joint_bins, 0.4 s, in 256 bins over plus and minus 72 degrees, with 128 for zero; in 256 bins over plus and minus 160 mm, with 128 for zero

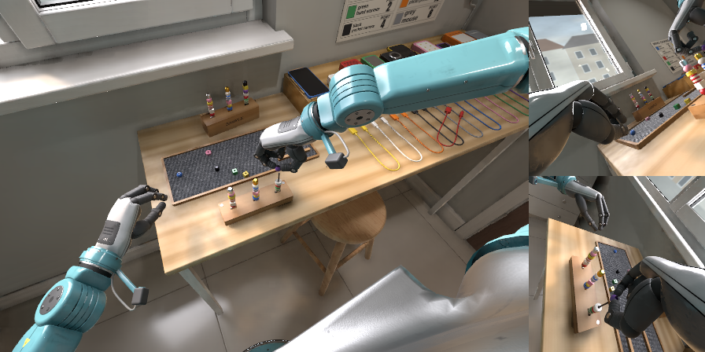R joints 112 71 -120 129 62 -38 30, 444 -224 102, 0 0 -100, 77 64 0, 2, tips 17 34 107, 19 57 108, 6 44 64. L joints 22 29 -43 102 -35 1 75, 519 22 55, 50 -64 -59, -54 30 -79, 2, tips 15 -38 124, 21 -55 125, 4 -56 125. Torso joints 228. Base. Camera 166 -36 523, 52 -29 -80, -49 -87 0

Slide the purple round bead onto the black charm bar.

127 128 128 128 126 128 129 1 128 128 128 128 128 128 128 128 128 128 128 128 128 128 128 128 6 128 128 128 128 128 128 128 128 128 128 128 128 128
